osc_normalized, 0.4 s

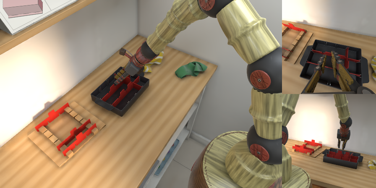R 718 -103 126, 54 18 -82, 33 -94 1, 20. Camera 145 492 927, 39 -54 -74, -80 -60 1

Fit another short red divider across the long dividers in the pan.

[-0.066, 0.456, 0.000, -0.011, 0.004, 0.458, 0.70]
